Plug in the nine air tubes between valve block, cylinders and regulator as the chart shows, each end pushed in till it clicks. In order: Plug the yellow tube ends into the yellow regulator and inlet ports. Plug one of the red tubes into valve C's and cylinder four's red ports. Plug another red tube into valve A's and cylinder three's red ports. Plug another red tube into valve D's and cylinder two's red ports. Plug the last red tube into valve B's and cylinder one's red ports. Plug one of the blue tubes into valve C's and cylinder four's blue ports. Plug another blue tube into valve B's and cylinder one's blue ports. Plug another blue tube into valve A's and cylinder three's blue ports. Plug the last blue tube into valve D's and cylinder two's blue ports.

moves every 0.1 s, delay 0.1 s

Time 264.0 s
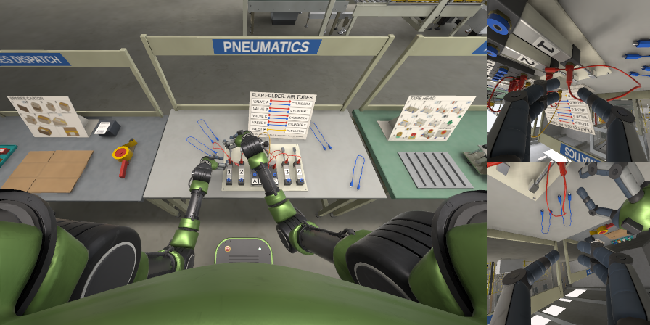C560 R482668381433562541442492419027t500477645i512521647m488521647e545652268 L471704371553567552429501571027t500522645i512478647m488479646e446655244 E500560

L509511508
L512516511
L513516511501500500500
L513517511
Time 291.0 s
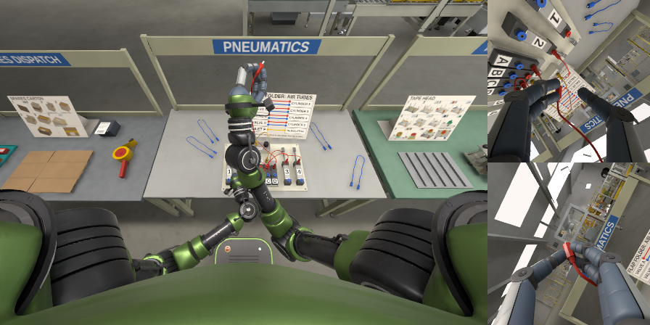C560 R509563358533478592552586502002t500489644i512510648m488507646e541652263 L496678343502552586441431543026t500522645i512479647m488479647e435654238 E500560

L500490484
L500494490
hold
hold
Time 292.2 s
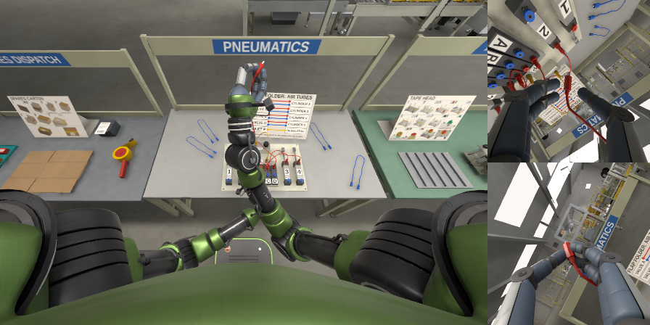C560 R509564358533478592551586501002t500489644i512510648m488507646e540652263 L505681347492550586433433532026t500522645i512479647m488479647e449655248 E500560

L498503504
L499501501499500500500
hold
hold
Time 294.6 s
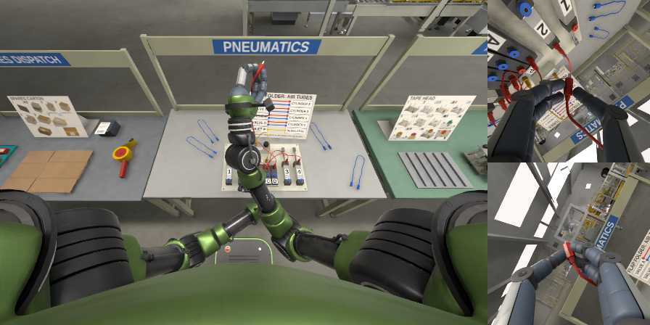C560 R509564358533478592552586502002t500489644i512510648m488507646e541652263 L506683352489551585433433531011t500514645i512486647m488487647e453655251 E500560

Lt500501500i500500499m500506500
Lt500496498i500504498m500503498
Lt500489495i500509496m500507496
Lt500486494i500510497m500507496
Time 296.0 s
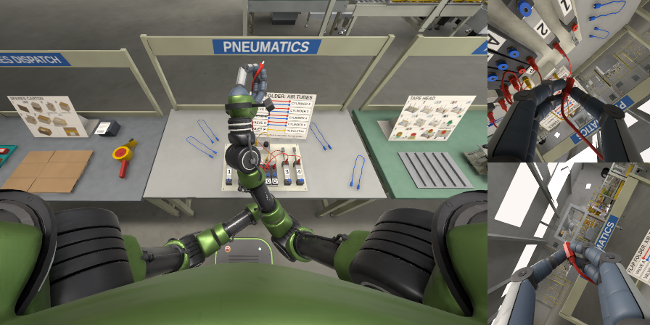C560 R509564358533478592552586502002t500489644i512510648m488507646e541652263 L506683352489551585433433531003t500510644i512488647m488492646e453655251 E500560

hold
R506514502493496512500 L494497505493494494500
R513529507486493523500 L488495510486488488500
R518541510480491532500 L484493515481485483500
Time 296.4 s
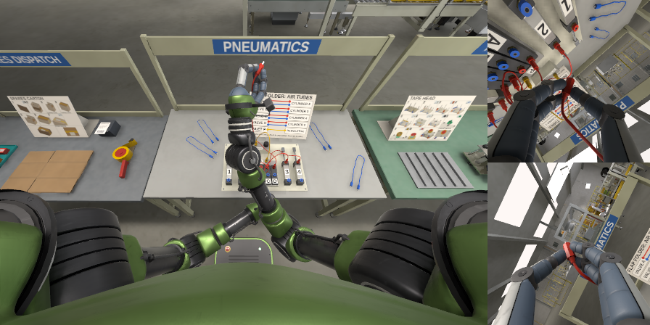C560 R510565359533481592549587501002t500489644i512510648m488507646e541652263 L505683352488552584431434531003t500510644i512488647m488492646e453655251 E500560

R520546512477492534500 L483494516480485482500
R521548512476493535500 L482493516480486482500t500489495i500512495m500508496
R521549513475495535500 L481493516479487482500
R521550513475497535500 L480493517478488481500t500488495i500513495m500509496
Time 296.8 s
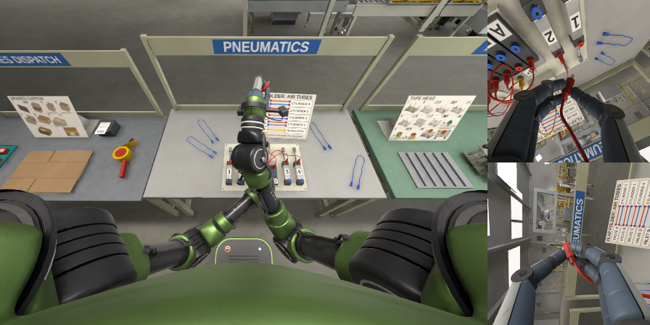C560 R516581363523517596513597480002t500489644i512510648m488507646e542653262 L499681357488573567414458530003t500510644i512488647m488492646e457654256 E500560

R521550514474499534500 L479493518478489480500t500489495i500512495m500508497
R522551514473501533500 L478494518477491480500t500490496i500511496m500507497
R523552515472503532500 L478494518477493480500t500488495i500512495m500508497
R523552515471504531500 L478494518477496480500t500489495
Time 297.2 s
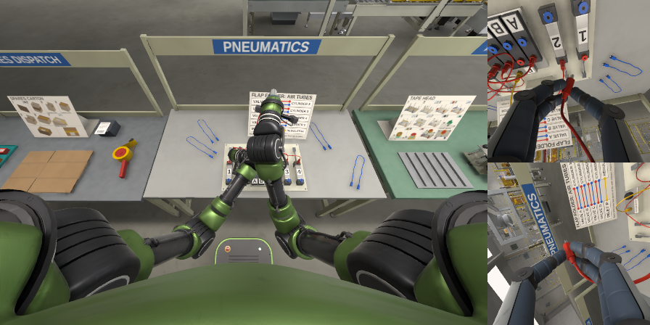C560 R524600368506552585475583451002t500489644i512510648m488507646e544652265 L492680363500590544404488525003t500510644i512488647m488492646e460652266 E500560

R523552515469506530500 L478493519477498480500
R522551515468507529500 L477493519477499480500
R521550515467508527500 L476493520478500481500
R521548514466508525500 L469493525487498486500t500490496i500511496m500507497
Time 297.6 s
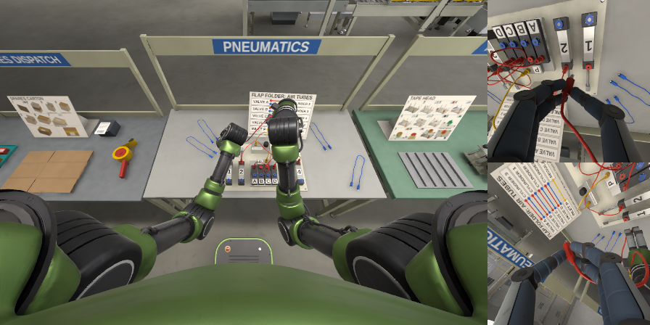C560 R531620373486578561446546429002t500489644i512510648m488507646e547650274 L485678369522596518404518520003t500510644i512488647m488492646e459648279 E500560

R520546514466508524500 L462491530496496491500
R519544512465507522500 L456492535503493496500
R516542511464507521500 L458496535504493498500
R514538509462506519500 L472510528501496500500
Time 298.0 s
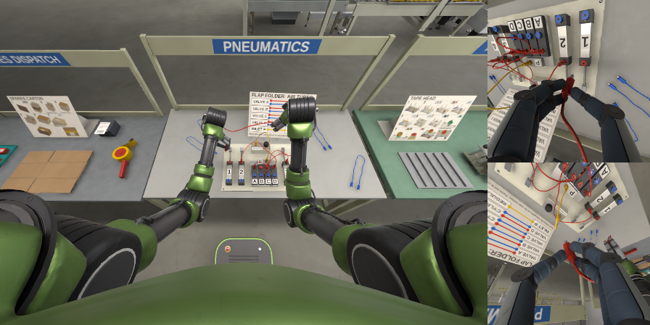C560 R538637378464589528432496426002t500489644i512510648m488507646e552646286 L473676379535593509407533514003t500510644i512488647m488492646e455643290 E500560

R511539508463505517500 L491524516497500501500t500489495i500512495m500508497
R508549506472505512500 L512535501496504502500
R503563502483505507500 L525539488497507501500t500487494i500513494m500509496
R493572493 L526537481504507500500t500489495i500512495m500508497
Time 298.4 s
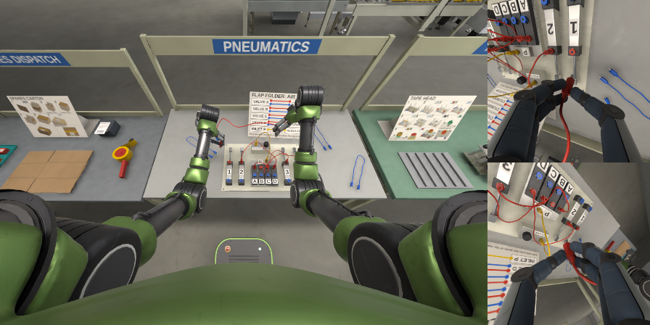C560 R541652380446584493434453442002t500489644i512510648m488507646e558639298 L468682386534594508406533512003t500510644i512488647m488492646e453640295 E500560

R481574484 L520532481511506499500t500490496i500511496m500507497
R471572477502499499500 L511525484520503498500
R466569475504498499500 L505519487526501497500
R469563477513498497500 L502517489529500496500t500489495i500512495m500508497
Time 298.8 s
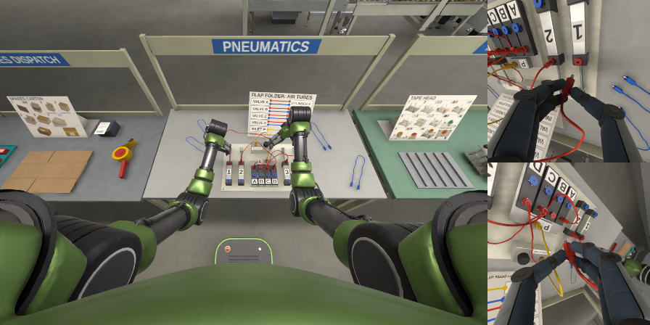C560 R536678377444582489433447447002t500489644i512510648m488507646e555644290 L475694381535592515408532522003t500510644i512488647m488492646e453646284 E500560

R477555481522499495500 L501517491528500495500t500487494i500513494m500509496
R487543485527500495500 L501517492526500494500t500486493i500514493m500510495
R494530488525500495500 L500514492522501494500t500485493i500515494m500511495
R498517493518500497500 L500510493515501495500
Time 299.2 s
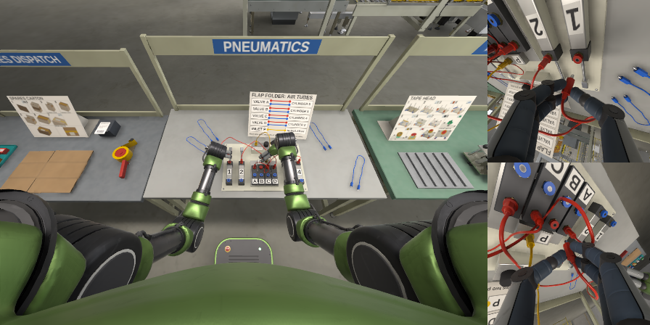C560 R528698371448585504432462437002t500489644i512510648m488507646e554652271 L477700379540581544409527532003t500510644i512488647m488492646e450653265 E500560

R499508496511500498500 L500505496509500497500i500515494
R499503499 Lt500490496i500511496m500507498
hold
hold
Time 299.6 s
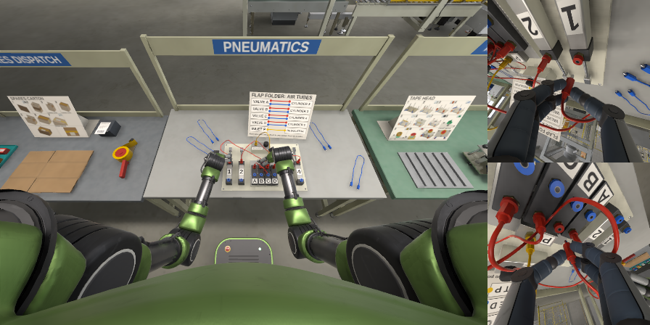C560 R527703370451585518432475431002t500489644i512510648m488507646e554654262 L477703378543572554411527536002t500510644i512488647m488492646e448654258 E500560

Lm500507497
hold
hold
hold
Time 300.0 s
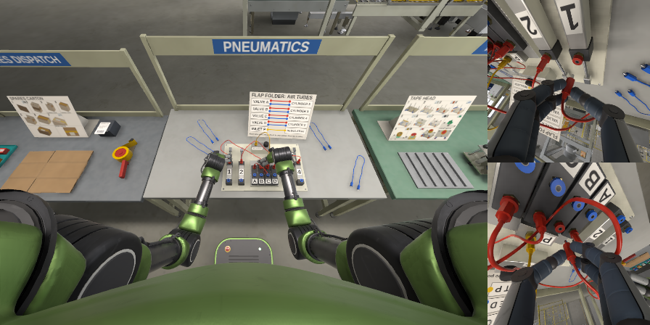C560 R527703370451585519432475431002t500489644i512510648m488507646e554654261 L477703378543572555411527536003t500510645i512488647m488492646e448654257 E500560

hold
hold
R501507499500500499500 L500507500499500499500
R503514498 L500514499
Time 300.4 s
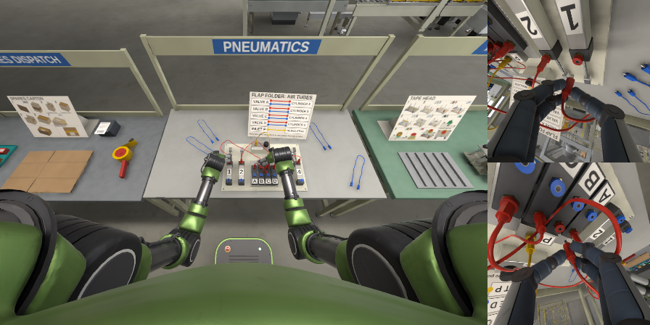C560 R527703370451585519432475431002t500489644i512510648m488507646e554654261 L477703378543572554411527536003t500510645i512488647m488493646e448654257 E500560

R502517498 L500517499499500499500
R502515499500500499500 L500515499
R501511499 L500511499
R500508499 L500508499
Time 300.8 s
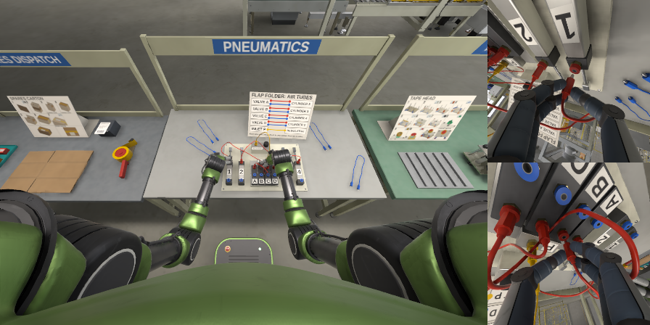C560 R528709370452586518431476431002t500489644i512510648m488507646e554654261 L477709378544572554411528536003t500510645i512488647m488493646e448654258 E500560

R500507499 L500507499
R500507500 L499507500
R500507500 L499507500
R500509500 L499509500t500488495i500513495m500508497
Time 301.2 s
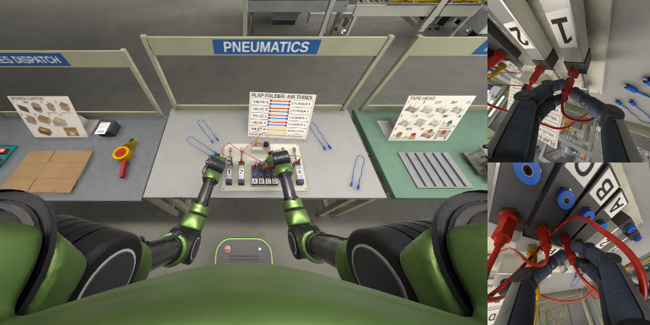C560 R528711370452586519431476431002t500490643i512511648m488507645e554654262 L477711379544572554411528536003t500510644i512488647m488492646e449654259 E500560

R499510500 L500511500t500486494i500514494m500510496
R499511501 L500512500t500485493i500515493m500511495
R499512501 L499513500
R499513500 L499514500
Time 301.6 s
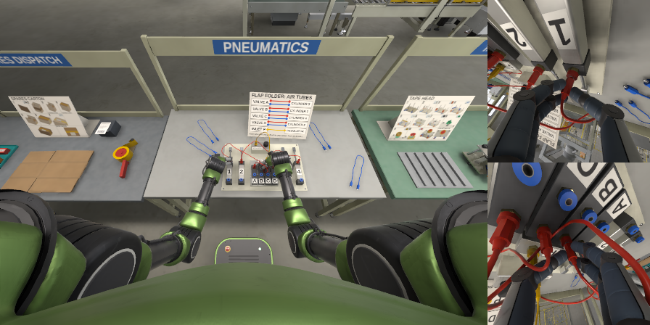C560 R528713371452586519431476431001t500491643i512512648m488507645e554654264 L477713380545571554411528536002t500509644i512487647m488492646e449654261 E500560

R499510500
hold
hold
R499507500t500511496i500483493 L500508499t500487494i500516494m500511495
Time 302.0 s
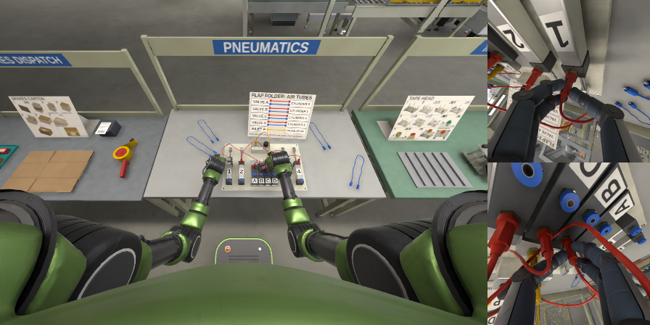C560 R528714372452585519431476431001t500491642i512512648m488507645e554654265 L477713381545571555411528536002t500508644i512487647m488492646e449654262 E500560

R499505500t500506498i500488495m500496498 L500506499t500493497i500511496m500506497
R499504499t500495502i500500498m500506500 L500505499t500505501i500500499m500495500
R500503499t500487503i500508499m500513501 L498503498t500513502i500493500m500488501
R502500498t500486503i500509499m500514501 L494497492t500515502i500492500m500487501
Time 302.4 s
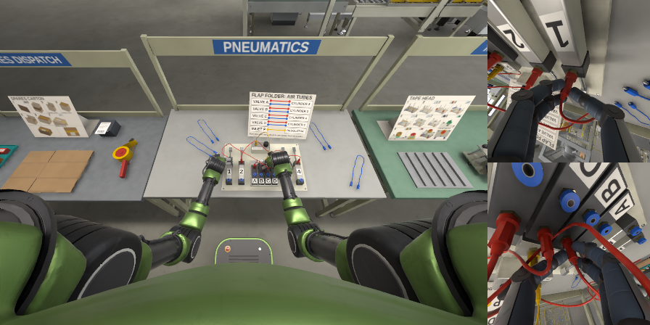C560 R528714371452586519431476431005t500489643i512514647m488509645e554654264 L477713380545571554411528536005t500510644i512485646m488490645e449654260 E500560

R505492498t500488502i500509500m500513501 L487487483i500493500m500486501
R507486495t500495501i500504500m500506501 L478472472500499499500t500505500m500491500
R509483493t500499500m500502500 L472463465501495496500t500501500i500499500m500496500
R511482493m500499500 L473466469501486488500m500501500
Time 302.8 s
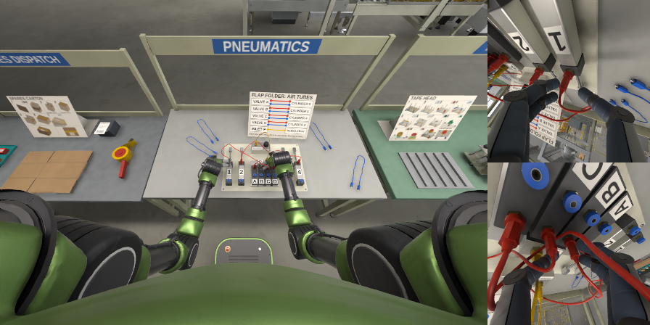C560 R530712369452586518431476431029t500477646i512522647m488522647e554654261 L471708372544572554411529535029t500523645i512478647m488476646e447655253 E500560

R513479494 L478476478500477481500i500501500m500503500
R516476494t500501500i500499500 L482486488498470475500m500504500
R518472494 L483491494497467474500
R520469492 L483493498497466474500
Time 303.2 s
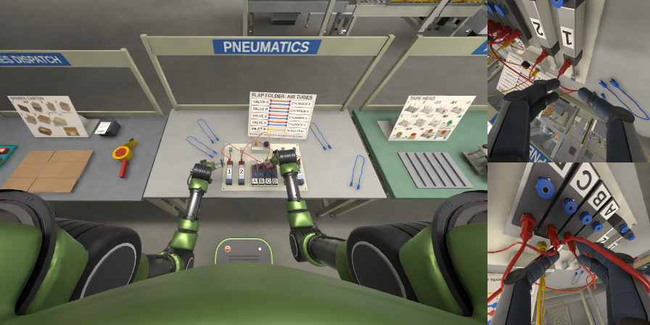C560 R534704368452586519431476431027t500477646i512521647m488521647e555654260 L464700366543562566414549510027t500523646i512479647m488478646e445655242 E500560

R520468491501500500500 L482495499496466475500
R519468489504501500500 L482496501496466475500
R516468490508502500500 L483498502496466476500
R512468490513503500500 L484500505496465476500
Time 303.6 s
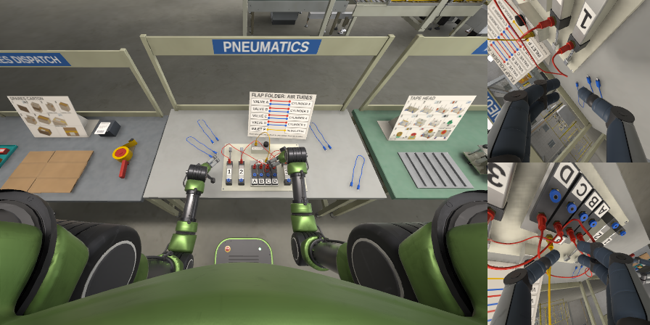C560 R541693365452585521431478431026t500478646i512521646m488521647e556655256 L457698366531553579436573475027t500523646i512479647m488479646e445655240 E500560

R506468490517503500500 L485501506496465477500
R498468491519502501500 L486501507496464477500
R490469491520500501500 L486501508496464477500
R482472492519498502500 L487502509497464477500
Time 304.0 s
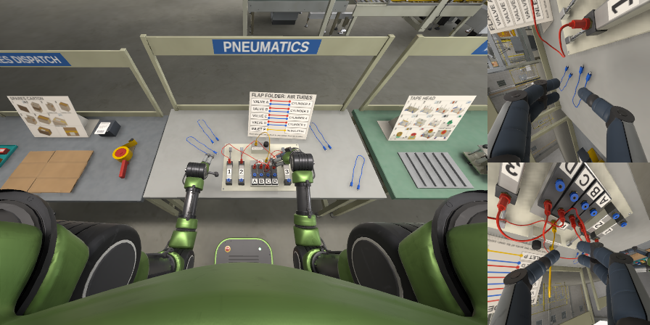C560 R543682362453579539428492431026t500478646i512521646m488521647e556655245 L451698369509551585475584452027t500523646i512479647m488479646e445655243 E500560

R475475493519496502500 L487503510497464478500
R470478495517494503500 L488503511497464478500
R467482497516493503500 L489503512497464478500
R466484499514493504500 L490503513497464478500
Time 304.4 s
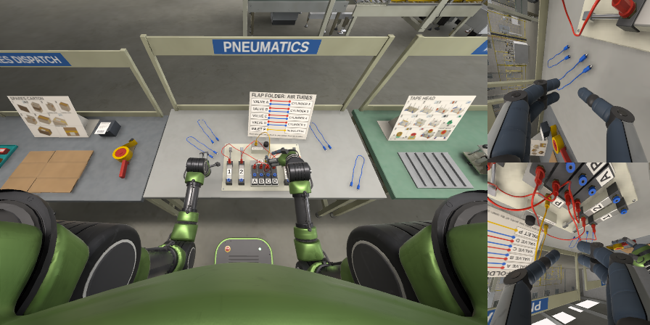C560 R534673361449568553432506427026t500478646i512521646m488521647e557655235 L446699373486555582521583448027t500523646i512479647m488479646e446655249 E500560

R465486500512494505500 L492504514497463478500
R465487502510494505500 L493504515497463478500
R465490504508494505500 L495504516497464478500
R464492507505494505500 L496505516497464478500
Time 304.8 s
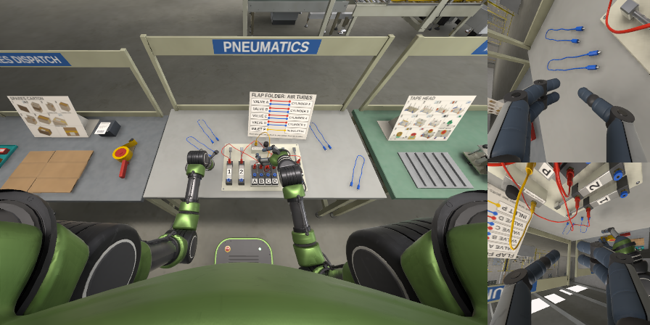C560 R522668362442557558437513423026t500478646i512521646m488521647e558654232 L443701378468564570562570464027t500523646i512479647m488479646e446654258 E500560

R464493510503495505500 L498505516497464478500
R464495512500495504500 L499506516497464477500
R466497514498496503500 L500506516497465477500
R466499516495497503500 L500507516497465477500
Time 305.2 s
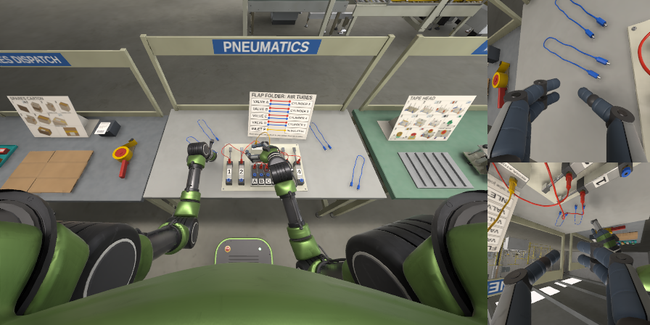C560 R509666365435552555441512420026t500478646i512521646m488521647e558655237 L442704384460576551587548496027t500523646i512479647m488479646e446652268 E500560

R467500518494499503500 L501507516496465477500
R467501518492499502500 L502508515496465476500
R468502519492500501500 L502509515495465476500
R468502518491500500500 L502511514494465476500
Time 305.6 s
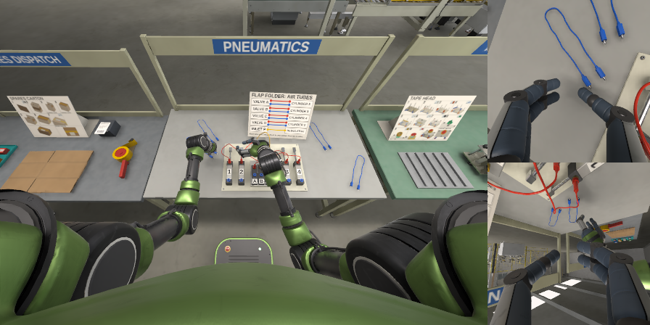C560 R497666372433554550443504418026t500478646i512521646m488521647e555655248 L443707389466589530591523533027t500523646i512479647m488479646e446649278 E500560

R470501518491500500500 L502513513492466476500
R473501516492500500500 L502515511491466476500
R477501514493500500500 L502517510490468477500
R481501510494501499500 L504521509491475482500
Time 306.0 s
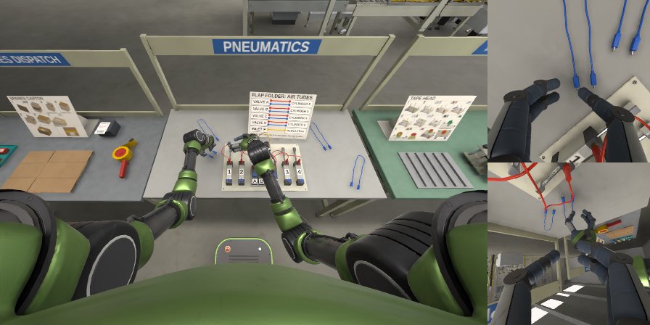C560 R487667378433559544443495418026t500478646i512521646m488521647e550654261 L444712393485598510573504568027t500523646i512479647m488479646e444645288 E500560

R485500508 L505524507492483488500
R490499504498500499500 L505519504494491494500
R496499502 L504511501497495497500
R499499500499500500500
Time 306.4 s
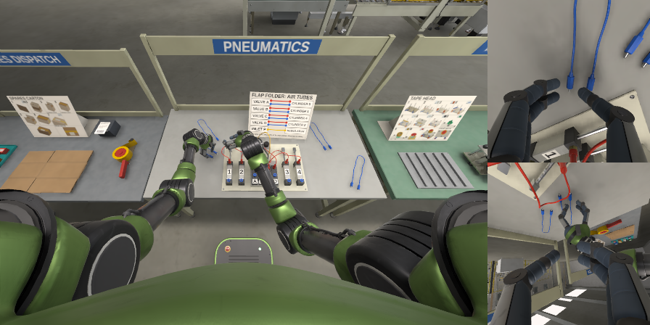C560 R482668381434562542442492419026t500478646i512521646m488521647e546652267 L445720395499600499558502581027t500523646i512479647m488479646e442639298 E500560

hold
hold
L500499499
hold
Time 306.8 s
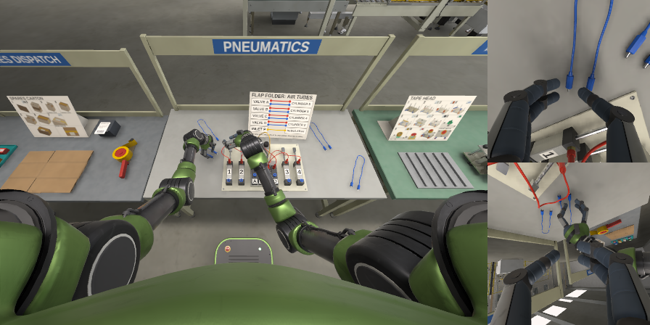C560 R481668381434562541442492419026t500478646i512521646m488521647e545652268 L446721395500600499557501582027t500523646i512479647m488479646e442638299 E500560

L500500500
L500506499501502500500
L500513499
L500518498501502500500
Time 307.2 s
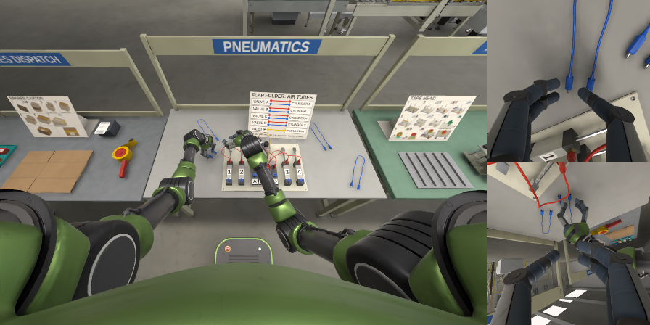C560 R481668381434562541442492419026t500478646i512521646m488521647e545652268 L446722396500600499558501581027t500523646i512479647m488479646e442638300 E500560

L501518499
L501516499
L501512499t500496500i500504500m500504500
Lt500495500i500505500m500505500
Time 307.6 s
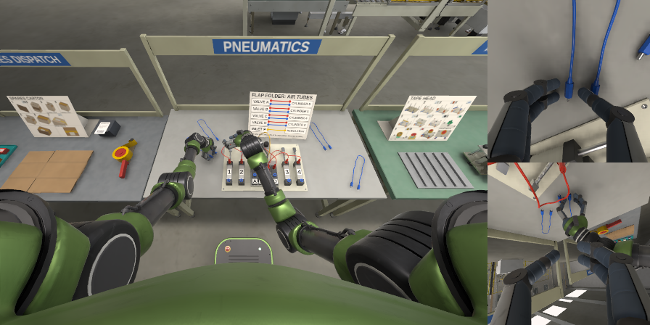C560 R481668381434562541442492419026t500478646i512521646m488521647e545652268 L446729396500600499559501580027t500523646i512479647m488479646e441635303 E500560

Lt500495500
L500501497t500495500i500505500m500505500
L500501497500500500500t500495500i500505500m500505500
Lt500495500i500505500m500505500
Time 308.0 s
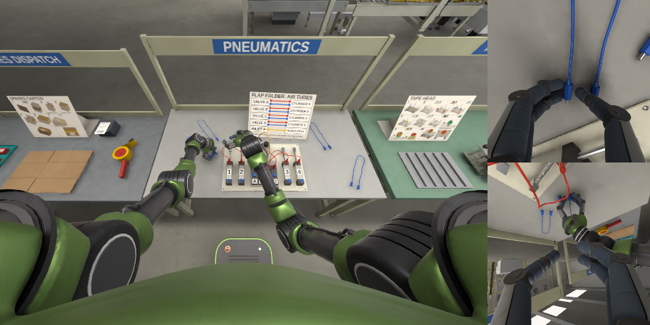C560 R481668381434562541442492419026t500478646i512521646m488521647e545652268 L446729396500600500559500580016t500517645i512484647m488484647e441634305 E500560

Lt500495500i500505500m500505500
Lt500499500i500505500m500505500
Lt500496499i500503499m500503499
Lt500490495i500507496m500507496
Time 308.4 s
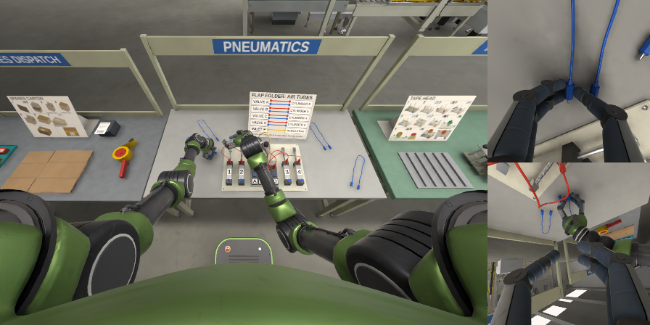C560 R481668381434562541442492419026t500478646i512521646m488521647e545652268 L446729396500600500560500580011t500515646i512488647m488488647e441634305 E500560

Lt500483492i500511495m500511495
Lt500483492i500512495m500512495
L500498498i500512495m500512495
R499500500 L501486498
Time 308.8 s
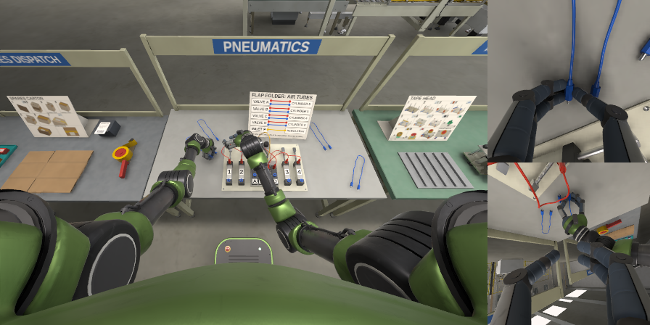C560 R481668381434562541442492419026t500478646i512521646m488521647e545652268 L446730396500600500559500580008t500513644i512488646m488489646e441634305 E500560

R497501501 L501471498501500499500
R495501501500501499500 L502457497508500497500
R494501501 L503450494515499494500
R494501501500501499500 L506440491521499489500
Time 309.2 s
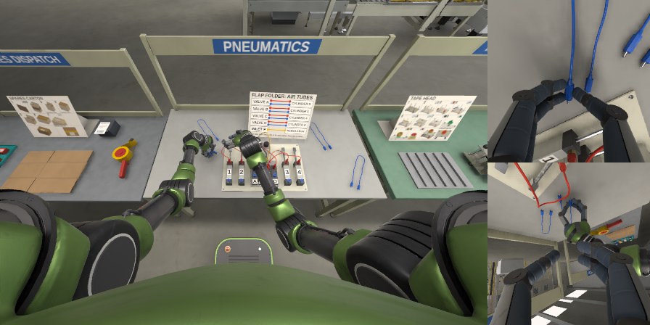C560 R480668381434563542441492419026t500478646i512521646m488521647e545652268 L446720395502600505559495580008t500513644i512488646m488488646e442639298 E500560

R494502502500502499500 L508430491523499484500
R493503503 L510422491522501480500
R492504504500503499500 L510420491520503478500
R492503505500503499500 L511419492518505476500
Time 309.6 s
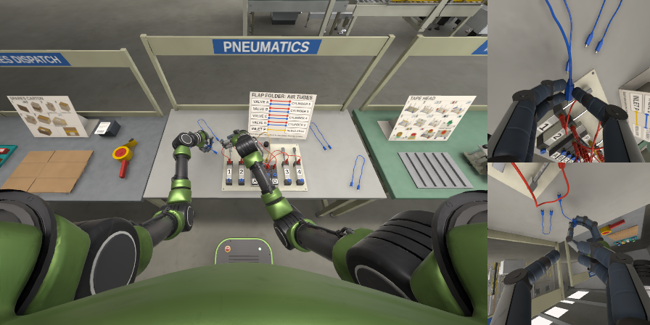C560 R478669383436563543440493420026t500478646i512521646m488521647e543651270 L449696394520593530555464575008t500513644i512488646m488488646e441649280 E500560

R491504505501503498500 L511420492517507475500
R491504504501503498500 L512420492517509475500
R490504504501504498500 L512420492518511476500
R490504505501504498500 L511419492518513477500
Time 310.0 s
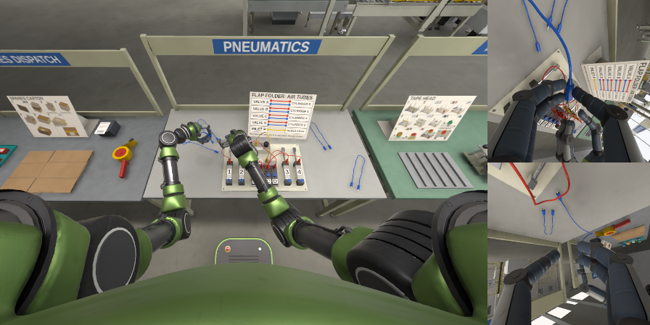C560 R475671385439565545437494423026t500478646i512521646m488521647e541650272 L454668391548575545546435560008t500513644i512488646m488488646e440651273 E500560

R489504505501504498500 L509419493518514478500
R490505505501504498500 L508420495518514480500
R490505505501504498500 L507424496517513483500
R491505505501503498500 L506435496515511487500
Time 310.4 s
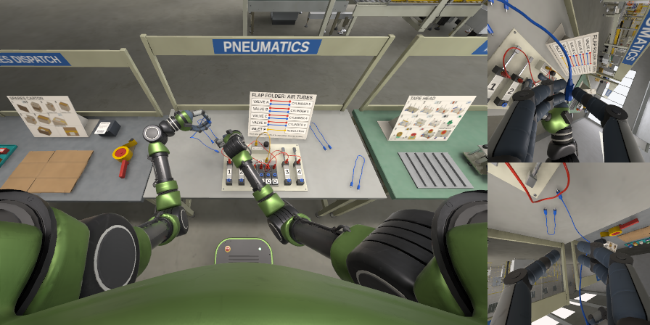C560 R471673387442565549433497426026t500478646i512521646m488521647e538649275 L458640390571550549535414538008t500513644i512488646m488488646e437650275 E500560

R492505505501503498500 L504446497513509491500
R493504504 L503456497511507494500t500486494i500513495
R493503504501502499500 L503460498509505496500
R494504503 L503461498507503497500
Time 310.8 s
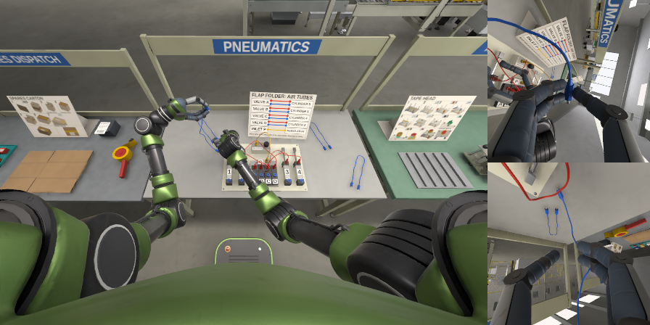C560 R467675389446566551431499428026t500478646i512521646m488521647e535647277 L459621389581535548528406520008t500513644i512488646m488488646e435648281 E500560

R495504503500501499500 L503461498
R496503503 L502457498502501499500
R497503503 L502452498
R497503502 L502440499
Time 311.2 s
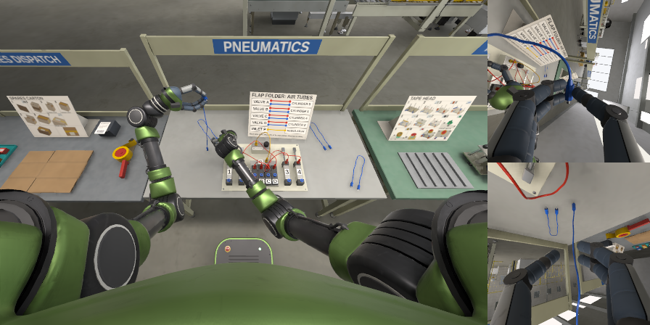C560 R465677391447567552430500429026t500478646i512521646m488521647e533646279 L459607389582531548527405515008t500513644i512488646m488488646e433645285 E500560

R497503502 L502431499
R498503501 L502432498
R498502501 L502442498
L501461498
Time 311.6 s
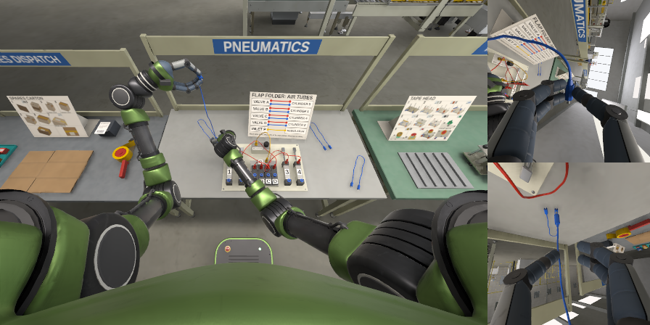C560 R464678392447567552430500429026t500478646i512521646m488521647e532645280 L459584389582531547527405515008t500513644i512488646m488488646e430639295 E500560

R500500500 L501478498
L501491498
hold
hold
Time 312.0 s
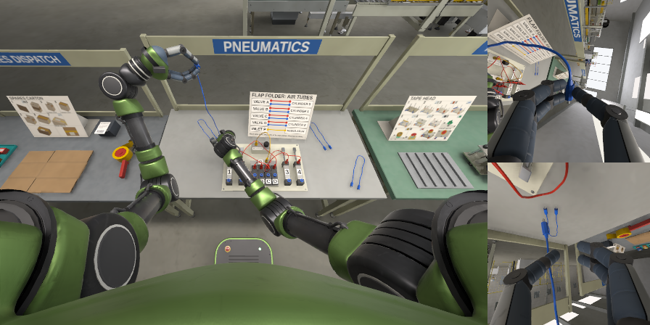C560 R464678392447567552430500429026t500478646i512521646m488521647e532645280 L459577388582531547527405515008t500513644i512488646m488488646e428636300 E500560

hold
hold
hold
L503499498
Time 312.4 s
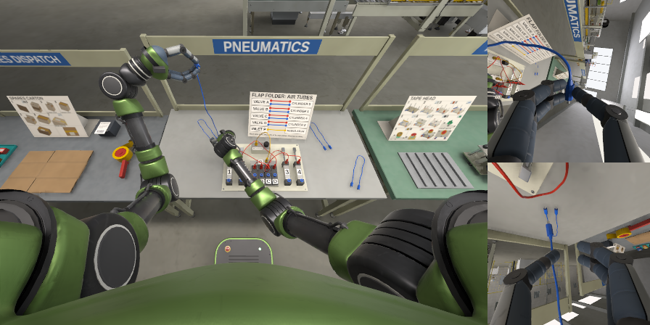C560 R464678392447567552430500429026t500478646i512521646m488521647e532645280 L459577389582531547527405515008t500513644i512488646m488488646e428636300 E500560

hold
hold
hold
hold
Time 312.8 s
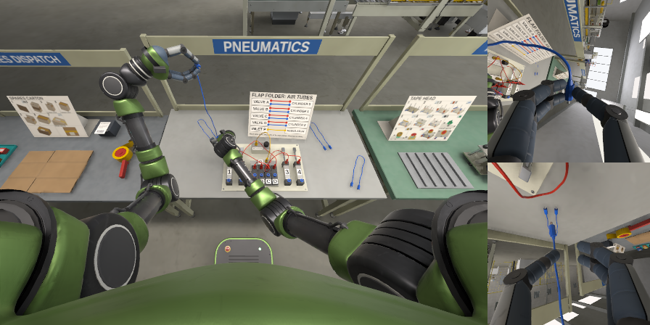C560 R464678392447567552430500429026t500478646i512521646m488521647e532645280 L460577388582531547527405515008t500513644i512488646m488488646e428636300 E500560

hold
hold
hold
hold
